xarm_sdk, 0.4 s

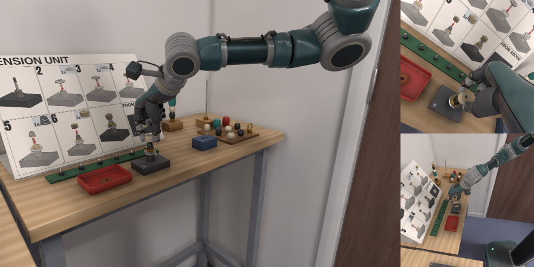R 487 -197 935, 0 0 -100, 98 -19 0, 1, tips 4 35 125, 26 58 125, 7 44 70, -10 42 63, -22 40 57. Base. Camera 26 254 1154, 54 -78 -31, -82 -57 2
arm.set_servo_cartesian([487.5, -197.3, 934.7, 179.8, -0.2, 78.8])
arm.set_gripper_position(13)
arm.move_thumb(4.2, 34.5, 124.8)
arm.move_index(25.9, 57.8, 125.5)
arm.move_middle(6.9, 44.2, 70.3)
arm.move_ring(-9.6, 42.1, 62.5)
arm.move_little(-21.9, 40.4, 56.9)
base.move(0.0, 0.0, 0.0)

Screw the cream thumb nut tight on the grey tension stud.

arm.set_servo_cartesian([487.3, -197.0, 934.3, 179.9, -0.2, 78.8])
arm.set_gripper_position(0)
arm.move_thumb(18.8, 45.8, 120.8)
arm.move_index(18.5, 47.4, 120.7)
arm.move_middle(6.9, 44.2, 69.4)
arm.move_ring(-9.6, 42.1, 62.6)
arm.move_little(-21.8, 40.4, 57.1)
base.move(-0.1, 0.0, 0.0)
